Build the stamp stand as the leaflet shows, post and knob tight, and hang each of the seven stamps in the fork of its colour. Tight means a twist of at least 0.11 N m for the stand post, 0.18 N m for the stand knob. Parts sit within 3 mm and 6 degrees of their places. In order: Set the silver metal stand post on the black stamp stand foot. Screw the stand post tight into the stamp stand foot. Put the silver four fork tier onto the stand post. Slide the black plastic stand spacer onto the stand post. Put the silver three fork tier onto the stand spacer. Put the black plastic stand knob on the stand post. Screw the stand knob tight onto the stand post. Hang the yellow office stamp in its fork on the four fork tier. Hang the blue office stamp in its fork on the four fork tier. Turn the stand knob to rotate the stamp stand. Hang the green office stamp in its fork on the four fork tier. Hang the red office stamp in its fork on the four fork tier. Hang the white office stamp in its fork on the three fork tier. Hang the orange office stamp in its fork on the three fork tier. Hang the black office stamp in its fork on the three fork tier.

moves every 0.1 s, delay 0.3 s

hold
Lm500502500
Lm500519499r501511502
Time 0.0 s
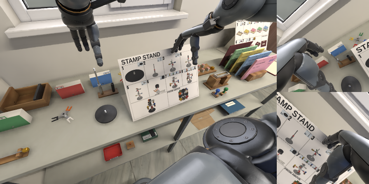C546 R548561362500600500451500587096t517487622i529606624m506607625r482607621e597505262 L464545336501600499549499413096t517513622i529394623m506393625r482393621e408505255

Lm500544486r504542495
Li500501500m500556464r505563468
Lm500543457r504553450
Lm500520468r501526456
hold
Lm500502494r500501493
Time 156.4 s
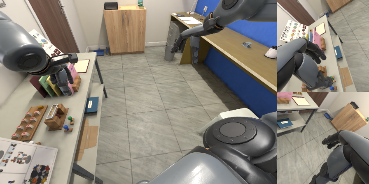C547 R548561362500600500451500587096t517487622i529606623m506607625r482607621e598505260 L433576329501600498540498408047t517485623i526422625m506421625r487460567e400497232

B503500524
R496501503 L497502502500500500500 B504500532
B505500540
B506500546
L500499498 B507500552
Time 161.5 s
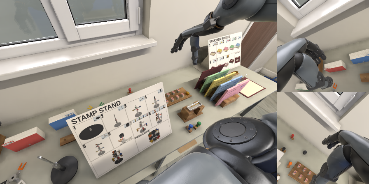C546 R548561362500600500451500587096t517487622i529606623m506607625r482607621e597505262 L389574295501600500579499439047t517485623i526422625m506421625r487460567e384515193

L473507479499487500500
L474509480500487500500
L475510480500486501500
L475510480499486501500
L476511482499486500500
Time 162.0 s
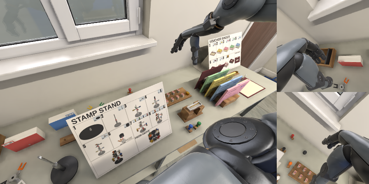C546 R548561362500600500451500587096t517487622i529606623m506607625r482607621e597505262 L374577283501600500592499460047t517485623i526422625m506421625r487460567e384522184

L477512483500487500500
L480511485500488501500
L484509487500490500500
L489507490500493500500
L493505494500495500500
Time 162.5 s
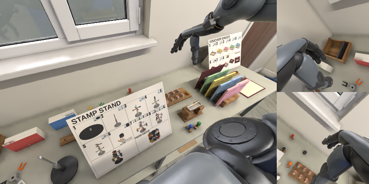C546 R548561362500600500451500587096t517487622i529606623m506607625r482607621e597505262 L360583273501600501599499486047t517485623i526422625m506421625r487460567e384527179

hold
L499501499
hold
hold
hold
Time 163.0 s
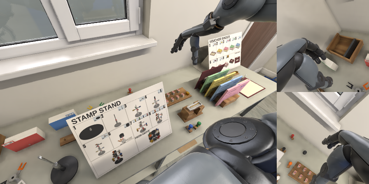C546 R548561362500600500451500587096t517487622i529606623m506607625r482607621e597505262 L354587268501600501600499498047t517485623i526422625m506421625r487460567e384528178

Rm500493500r500499500
Rm500467495r502480501
Rm500444474r504448488
Ri500499500m500448458r505437459
Rm500470460r503457448
Rr501484459
Rm500497491
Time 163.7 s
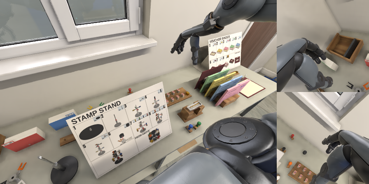C546 R548561362500600500451500587086t517487622i529606623m506574618r484584621e597505262 L354587268501600501600499498047t517485623i526422625m506421625r487460567e384528178

Rm500500495r500500494
Rm500500496
hold
R500501500501498499500
R500502501502495498500
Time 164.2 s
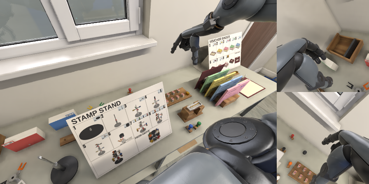C546 R548561362500600500451500587071t517487622i529605624m506543577r487540568e597505262 L354587268501600501600499498047t517485623i526422625m506421625r487460567e384528178

R499503502502493498500
R499504503503491498500
R498505503504489497500
R498506503505487495500
R496507504506484494500
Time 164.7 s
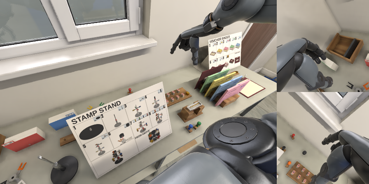C546 R548562362502600502446499584071t517487622i529605624m506544575r487540567e598506263 L354587268501600501600499498047t517485623i526422625m506421625r487460567e384528178

R495508505508482494500
R493509507509480493500e509515511
R491509508510478492500
R489510508511476491500
R486510509513475491500e506515517
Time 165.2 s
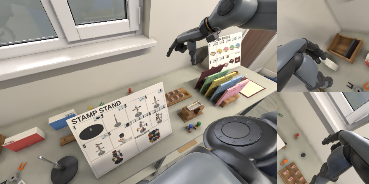C546 R546565365509599515425497566071t517487622i529605624m506544575r487540567e602511267 L354587268501600501600499498047t517485623i526422625m506421625r487460567e385528178

R483509510514473490500
R480508510516471489500e504515521
R476509510517469488500
R472507510519467487500e499514523
R469506510521467487500
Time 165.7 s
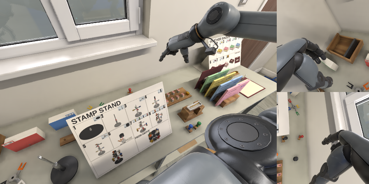C546 R539570371512590542403502524071t517487622i529605624m506544575r487540567e605519275 L354587268501600501600499498047t517485623i526422625m506421625r487460567e384528178

R464503509523466487500
R461501507524464486500
R458500505526463485500 L500500500
R456498503528463485500
R454496500529463485500
